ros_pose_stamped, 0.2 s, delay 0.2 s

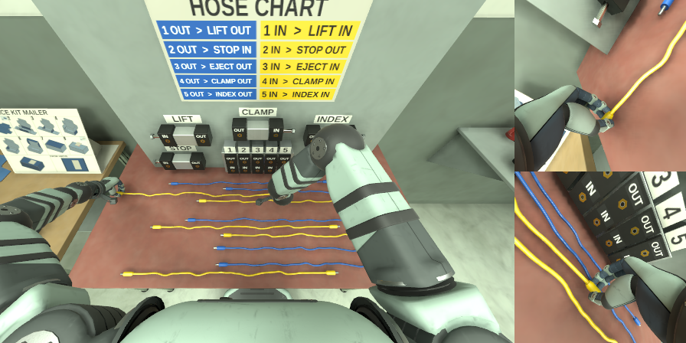R 516 -90 848, 4 -14 -99, 100 0 4, 9, tips 9 27 104, 19 48 105, 4 49 105, -9 36 47. L 516 591 848, 2 14 -99, -100 0 -2, 8, tips 12 -27 105, 20 -47 106, 6 -48 105, -8 -36 47. Base. Head 0 54. Camera 128 3 1546, 58 0 -81, 0 -100 0
right_pose: {position: {x: 0.5162, y: -0.0899, z: 0.8476}, orientation: {x: 0.706, y: 0.704, z: -0.036, w: 0.061}}
right_gripper: {position: 0.0086}
right_thumb: {thumb_x: 0.0085, thumb_y: 0.0272, thumb_z: 0.1041}
right_index: {index_x: 0.0190, index_y: 0.0482, index_z: 0.1052}
right_middle: {middle_x: 0.0044, middle_y: 0.0486, middle_z: 0.1050}
right_ring: {ring_x: -0.0089, ring_y: 0.0355, ring_z: 0.0466}
left_pose: {position: {x: 0.5162, y: 0.5906, z: 0.8478}, orientation: {x: -0.707, y: 0.704, z: 0.042, w: 0.056}}
left_gripper: {position: 0.0082}
left_thumb: {thumb_x: 0.0123, thumb_y: -0.0269, thumb_z: 0.1050}
left_index: {index_x: 0.0198, index_y: -0.0472, index_z: 0.1057}
left_middle: {middle_x: 0.0056, middle_y: -0.0483, middle_z: 0.1050}
left_ring: {ring_x: -0.0084, ring_y: -0.0355, ring_z: 0.0466}
base: {forward: 0.0000, left: 0.0000, turn_left: 0.000}
head: {pan: 0.002, tilt: 0.947}

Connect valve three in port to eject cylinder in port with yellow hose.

right_pose: {position: {x: 0.5163, y: -0.0862, z: 0.8638}, orientation: {x: 0.703, y: 0.703, z: -0.064, w: 0.088}}
right_gripper: {position: 0.0000}
right_thumb: {thumb_x: 0.0115, thumb_y: 0.0502, thumb_z: 0.0961}
right_index: {index_x: 0.0180, index_y: 0.0382, index_z: 0.1012}
right_middle: {middle_x: 0.0044, middle_y: 0.0376, middle_z: 0.1000}
right_ring: {ring_x: -0.0089, ring_y: 0.0365, ring_z: 0.0466}
left_pose: {position: {x: 0.5160, y: 0.5862, z: 0.8639}, orientation: {x: -0.704, y: 0.702, z: 0.067, w: 0.083}}
left_gripper: {position: 0.0000}
left_thumb: {thumb_x: 0.0163, thumb_y: -0.0509, thumb_z: 0.0950}
left_index: {index_x: 0.0178, index_y: -0.0352, index_z: 0.1007}
left_middle: {middle_x: 0.0046, middle_y: -0.0383, middle_z: 0.1000}
left_ring: {ring_x: -0.0084, ring_y: -0.0365, ring_z: 0.0466}
base: {forward: 0.0002, left: 0.0001, turn_left: 0.000}
